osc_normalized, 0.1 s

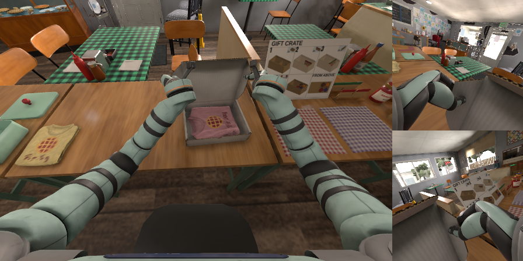R 645 -215 222, 75 44 -49, 51 -86 1, 0, tips 14 33 104, 18 44 106, 3 43 105. L 619 78 224, 81 -30 -50, -35 -94 0, 0, tips 13 -33 103, 17 -43 105, 4 -46 106. Base. Head 0 47. Camera 146 -1 542, 57 0 -82, 0 -100 0

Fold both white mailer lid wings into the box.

[-0.002, 0.005, 0.000, 0.000, 0.004, -0.007, 1.00, 0.000, 0.000, 0.000, 0.000, 0.000, 0.000, 0.000, 0.000, 0.000, -0.012, -0.014, -0.005, -0.004, 0.000, 0.053, 1.00, 0.000, 0.000, 0.000, 0.000, 0.000, 0.000, 0.000, 0.000, 0.000, 0.000, 0.000, 0.000, 0.000, 0.000]
